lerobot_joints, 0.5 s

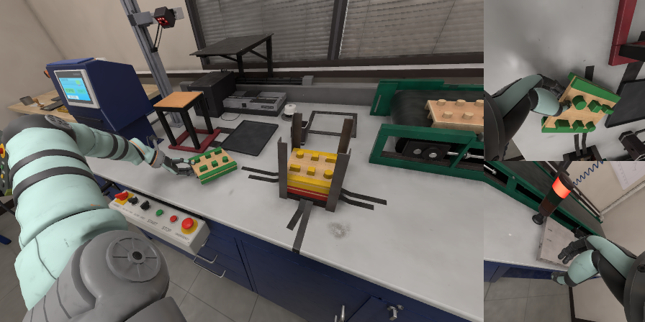R joints 57 114 -31 102 118 -79 56, 490 -476 284, 0 0 -100, 97 -26 0, 27, tips 12 20 104, 20 59 106, 6 59 106. L joints 45 112 -93 77 4 57 -132, 392 635 50, 87 -46 -18, 16 -8 98, 6, tips 14 -42 101, 20 -61 105, 6 -61 105. Torso joints 175. Base. Head 44 31. Camera 170 64 500, 48 60 -64, 68 -72 -15
{"right_j1.pos": 56.7, "right_j2.pos": 114.3, "right_j3.pos": -30.8, "right_j4.pos": 102.4, "right_j5.pos": 117.6, "right_j6.pos": -78.8, "right_j7.pos": 55.5, "right_grip.pos": 33, "right_thumb_x.pos": 12.5, "right_thumb_y.pos": 20.1, "right_thumb_z.pos": 104.3, "right_index_x.pos": 20.2, "right_index_y.pos": 59.3, "right_index_z.pos": 105.5, "right_middle_x.pos": 5.7, "right_middle_y.pos": 59.1, "right_middle_z.pos": 105.7, "left_j1.pos": 45.1, "left_j2.pos": 111.9, "left_j3.pos": -93.4, "left_j4.pos": 77.0, "left_j5.pos": 3.5, "left_j6.pos": 57.2, "left_j7.pos": -131.7, "left_grip.pos": 7, "left_thumb_x.pos": 13.7, "left_thumb_y.pos": -42.5, "left_thumb_z.pos": 101.1, "left_index_x.pos": 19.7, "left_index_y.pos": -61.2, "left_index_z.pos": 104.9, "left_middle_x.pos": 5.5, "left_middle_y.pos": -60.9, "left_middle_z.pos": 104.9, "t1.pos": 174.6, "forward.pos": 0.0, "left.pos": 0.0, "turn_left.pos": 0.0, "pan.pos": 44.4, "tilt.pos": 31.4}

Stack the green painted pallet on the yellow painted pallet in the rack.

{"right_j1.pos": 56.7, "right_j2.pos": 114.4, "right_j3.pos": -30.9, "right_j4.pos": 102.4, "right_j5.pos": 117.6, "right_j6.pos": -78.6, "right_j7.pos": 55.4, "right_grip.pos": 33, "right_thumb_x.pos": 12.6, "right_thumb_y.pos": 19.8, "right_thumb_z.pos": 104.3, "right_index_x.pos": 20.2, "right_index_y.pos": 58.8, "right_index_z.pos": 105.5, "right_middle_x.pos": 5.7, "right_middle_y.pos": 58.6, "right_middle_z.pos": 105.7, "left_j1.pos": 44.4, "left_j2.pos": 112.5, "left_j3.pos": -94.7, "left_j4.pos": 76.4, "left_j5.pos": 10.6, "left_j6.pos": 63.8, "left_j7.pos": -140.0, "left_grip.pos": 0, "left_thumb_x.pos": 17.2, "left_thumb_y.pos": -62.7, "left_thumb_z.pos": 87.9, "left_index_x.pos": 18.7, "left_index_y.pos": -49.3, "left_index_z.pos": 102.2, "left_middle_x.pos": 5.0, "left_middle_y.pos": -45.2, "left_middle_z.pos": 99.6, "t1.pos": 174.6, "forward.pos": 0.0, "left.pos": 0.0, "turn_left.pos": 0.0, "pan.pos": 44.3, "tilt.pos": 31.4}
